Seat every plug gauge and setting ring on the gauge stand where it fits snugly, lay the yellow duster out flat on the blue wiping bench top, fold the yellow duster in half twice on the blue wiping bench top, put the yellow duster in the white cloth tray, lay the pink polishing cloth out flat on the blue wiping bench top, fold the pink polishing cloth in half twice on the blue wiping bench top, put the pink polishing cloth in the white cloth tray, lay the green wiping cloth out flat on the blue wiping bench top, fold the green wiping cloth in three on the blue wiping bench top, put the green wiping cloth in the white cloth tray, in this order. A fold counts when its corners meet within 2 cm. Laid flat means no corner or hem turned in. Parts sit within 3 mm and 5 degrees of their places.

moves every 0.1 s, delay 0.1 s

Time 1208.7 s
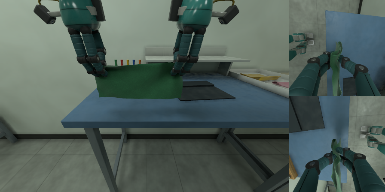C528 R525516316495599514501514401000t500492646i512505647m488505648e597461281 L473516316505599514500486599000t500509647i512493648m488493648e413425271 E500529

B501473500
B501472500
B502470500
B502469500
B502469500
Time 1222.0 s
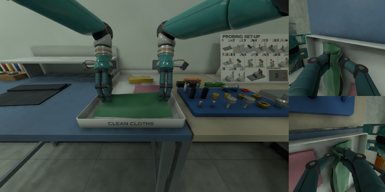C528 R517543329495589455501455411000t500492646i512505647m488505648e550480288 L464544329506589455499545589000t500509647i512493648m488492648e435469289 E500529

R500500500
hold
R500500500499500500500
hold
hold
Rt500513493i500491495m500489494 Lt500485492i500511494m500511494
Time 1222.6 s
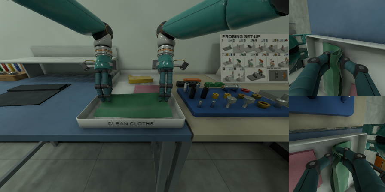C528 R516543329495589454501454411000t500492646i512505647m488505648e548480288 L464544329506589455499545589000t500509647i512493648m488492648e434469289 E500529

Rt500501497i500502498m500501497 Lt500497496i500500497m500500497
Rt500491499i500511499m500511498 Lt500508498i500491498m500492498
Rt500489500i500512500m500513499 Lt500510499i500489499m500490499
Rt500489501i500512501m500513500 Lt500511500i500489500m500490500
Rt500495501i500506501m500506501 Lt500505501i500495501m500495501
Rt500499500i500502500
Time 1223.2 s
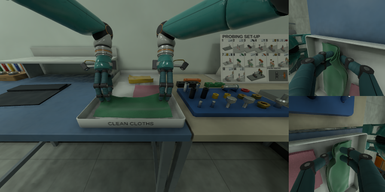C528 R517543329495589454501454411017t500482645i512516646m488516646e548480288 L464544329506589455499545589017t500518645i512483646m488484646e434469289 E500529

hold
R500500501502500500500 L500500500501500500500
R499500502504500500500 L500499501503500500500
R500500502506500500500 L500499503506500500500
R500500502508500500500 L500500503508500500500
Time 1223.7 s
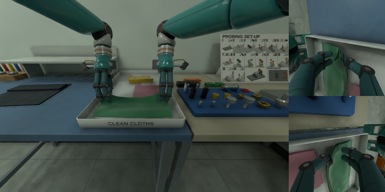C528 R516543330496590457501457410020t500481646i512518646m488518647e551480288 L464544329505590457499543590021t500520646i512481647m488482647e433467289 E500529

R500500502508500500500e526495502 L500499503509500500500
R500500503508500501500 L500499503509500500500e488483498
R500500504508500501500 L499500503508500500500
R500497504509500500500 L500498503508500500500
R500500503509500500500 L499500502508500500500
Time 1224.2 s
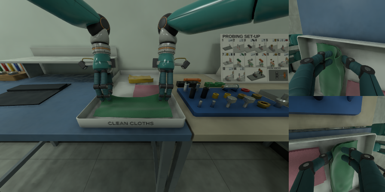C528 R516543332495596473501473404020t500481646i512518646m488518647e565477289 L464543332505596473499527596021t500520646i512482647m488482647e425458288 E500529

R500500503508500500500 L500499503509500500500
R501499502507500500500 L499499503508500500500
R500500501506500500500 L500499502506500500500
R500500501
R500500501
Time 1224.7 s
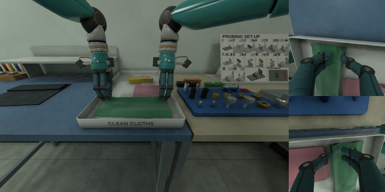C528 R516543333495599486501486401020t500481646i512518646m488518647e571477288 L464543333505599486499514599021t500520646i512482647m488482647e421454286 E500529

hold
hold
R499499499503500500500 L501500500503500500500
R498499499506500500500 L502499500506500500500
R496498498508500501500 L503498500508500500500e496486497
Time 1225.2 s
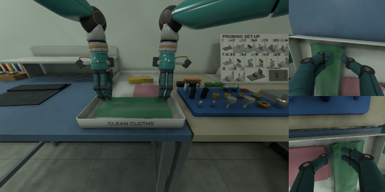C528 R516543333495599487501487401020t500481646i512518646m488518647e571476288 L464543333505599487499513599021t500520646i512482647m488482647e421453286 E500529

R495498498510500501500 L505499500510500500500
R495499498511500500500 L506500499511500500500
R494499498511500500500 L506499499511500500500
R494500498511500500500 L506499500511500500500
R494502498511500500500 L507500501511500500500
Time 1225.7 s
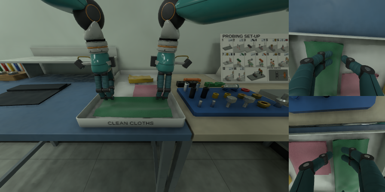C528 R513542333495600508501508400020t500481646i512518646m488518647e578475287 L467542333505600507499493600021t500520646i512482647m488482647e419444284 E500529

R493503499511500500500 L508501501512500500500
R493504500511500500500 L507504501511500500500
R494505502509500501500e501499499 L505505502508500500500
R497506503506500500500 L503505503506500500500
R498503503503500500500 L501503502
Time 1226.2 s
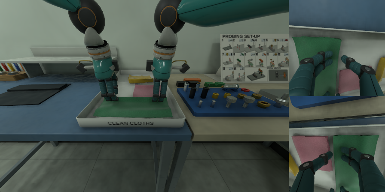C528 R510544334495596526501526404020t500481646i512518646m488518647e579475286 L470544335505597526499474597021t500520646i512482647m488482647e422440283 E500529

L500503500
R500500500
hold
hold
R500500502 L500500502
R500501504 L500500504
